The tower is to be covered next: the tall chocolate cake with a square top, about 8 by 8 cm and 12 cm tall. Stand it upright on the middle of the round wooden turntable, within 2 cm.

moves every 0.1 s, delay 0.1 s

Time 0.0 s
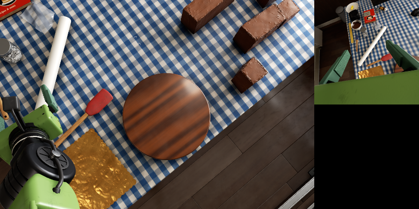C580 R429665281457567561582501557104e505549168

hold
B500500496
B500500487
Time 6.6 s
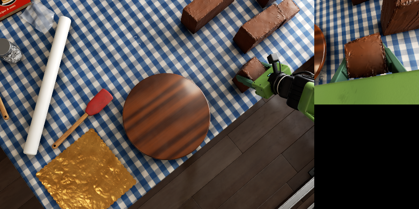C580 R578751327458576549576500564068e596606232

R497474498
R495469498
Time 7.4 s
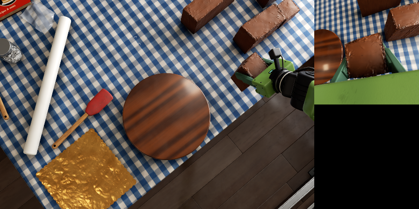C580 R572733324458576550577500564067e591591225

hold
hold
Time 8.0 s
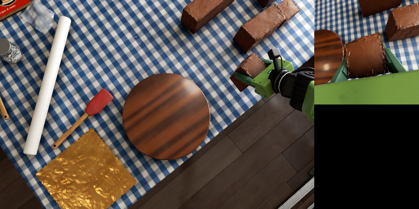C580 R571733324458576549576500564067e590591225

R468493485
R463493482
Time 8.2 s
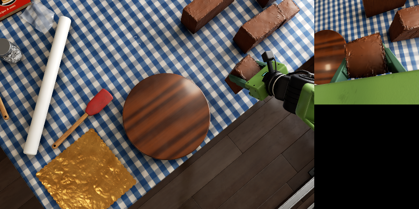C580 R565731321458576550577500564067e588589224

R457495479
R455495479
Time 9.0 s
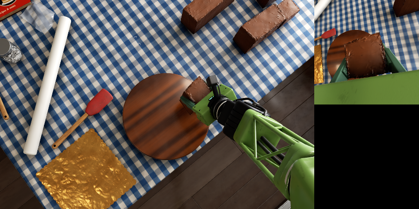C580 R527729303458576550577500564067e561579217

R465508483
R470510486
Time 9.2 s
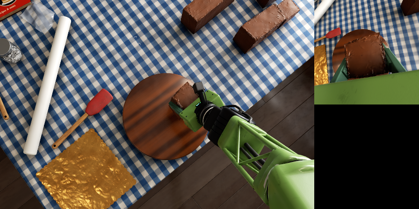C580 R517731298458576550577500564067e551579216

R476513489
R481516491
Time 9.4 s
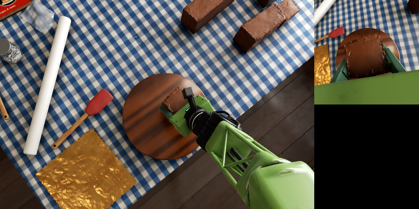C580 R512733296458576550577500564067e549580216

R489515494
R494514497
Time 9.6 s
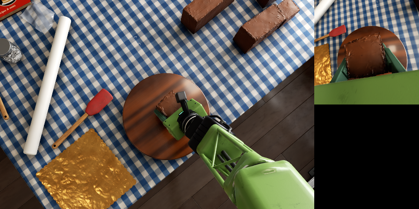C580 R509737295458576549576500564067e545582217

R497511498
R499507499
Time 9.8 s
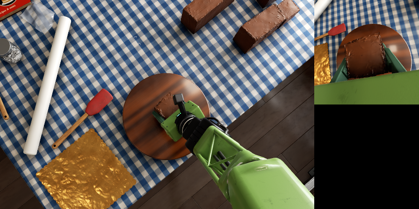C580 R508740294458576549576500564067e544585218

R500502500
hold
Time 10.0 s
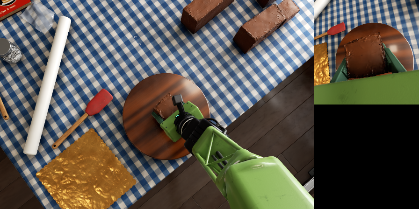C580 R507741294458576550576500565067e543586219

R500501500
hold
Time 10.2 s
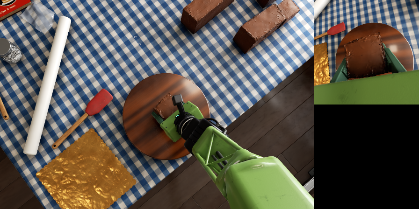C580 R507741294458576550576500564067e543586219

R500501500500500500526
hold
hold
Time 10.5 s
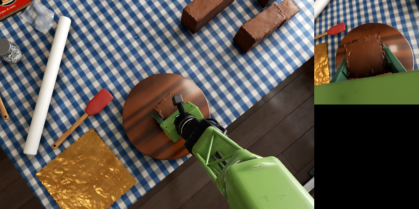C580 R507741294458576550576500564069e543586219

hold
hold
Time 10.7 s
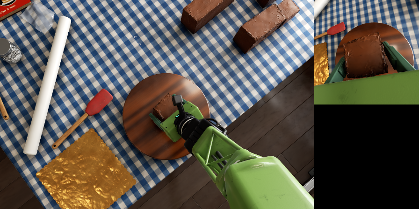C580 R507741294458576550576500564091e543586220

hold
R501499499500500500511
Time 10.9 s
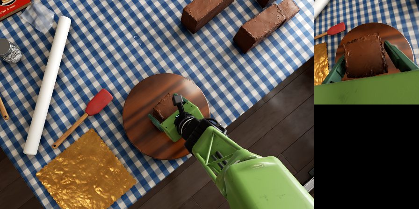C580 R507741294458576550576500564093e543586220

R504492495
R508482490
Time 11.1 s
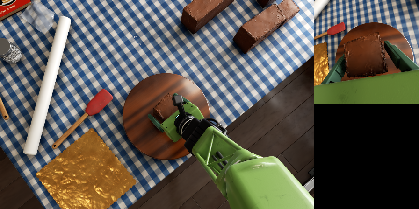C580 R508741293458576550576500564099e543586219

R513472485
R516467481
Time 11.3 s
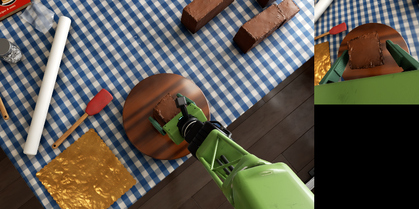C580 R510736291458576550576500564104e545582217

R518463478
R518461477
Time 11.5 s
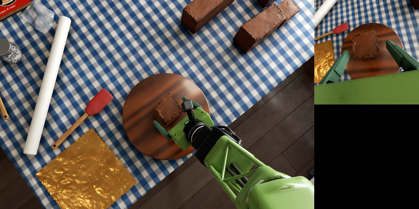C580 R514728287458576550577500564104e548576213

R518463479
R516467482
